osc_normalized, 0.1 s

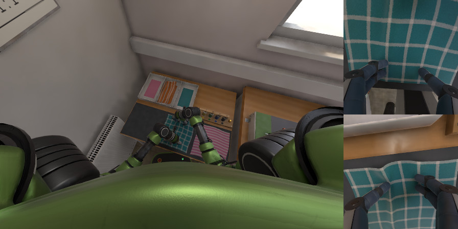R 406 -84 16, 0 -1 -100, -39 -92 1, 49, tips 0 -30 144, 12 36 146, -12 36 146. L 253 -15 17, 1 1 -100, -39 -92 -1, 63, tips 0 45 145, 12 -34 147, -12 -37 147. Base. Head -3 66. Camera 90 -3 877, 41 -2 -91, -5 -100 0

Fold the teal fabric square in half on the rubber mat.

[0.000, 0.000, 0.000, 0.000, 0.000, 0.000, 0.41, 0.000, 0.000, 0.000, 0.000, 0.000, 0.000, 0.000, 0.000, 0.000, 0.000, 0.000, 0.000, 0.000, 0.000, 0.000, 0.11, 0.000, -0.021, -0.001, 0.000, 0.018, -0.006, 0.000, 0.014, -0.006, 0.000, 0.000, 0.000, 0.000, 0.000]
